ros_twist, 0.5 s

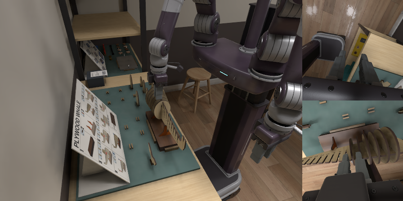R 414 -33 223, 1 -1 -100, -20 -98 0, 16. L 287 400 229, 1 -1 -100, 100 0 1, 32. Base. Camera 743 583 708, -35 -73 -59, -90 44 -1

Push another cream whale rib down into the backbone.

right_twist: {linear: {x: -0.006, y: -0.165, z: 0.016}, angular: {x: 0.01, y: 0.00, z: -0.61}}
right_gripper: {position: 0.016}
left_twist: {linear: {x: 0.000, y: 0.000, z: 0.000}, angular: {x: 0.00, y: 0.00, z: 0.00}}
left_gripper: {position: 0.032}
cmd_vel: {linear: {x: 0.000, y: 0.000}, angular: {z: 0.000}}
